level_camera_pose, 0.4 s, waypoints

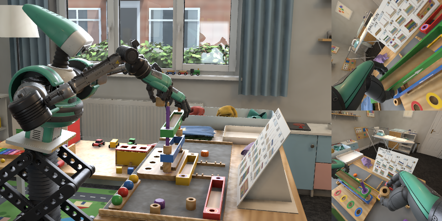R -15 216 1338, -1 85 53, 100 -1 2, 14, tips 16 26 124, 15 66 126, 7 45 63, -10 43 56, -22 42 51. L 53 344 1670, 3 97 26, -98 -2 18, 44, tips 15 -17 124, 23 -76 125, 6 -76 125, -10 -41 57, -21 -40 52. Base. Camera 549, 0 19 98, 100 -1 0
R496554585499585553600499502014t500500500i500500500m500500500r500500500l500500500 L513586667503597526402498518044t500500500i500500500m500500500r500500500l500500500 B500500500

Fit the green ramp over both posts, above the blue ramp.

R496554585499585553600499502000t501512497i502489497 L513587667503597523402498518029t502470492i498517496m500514496r499499499
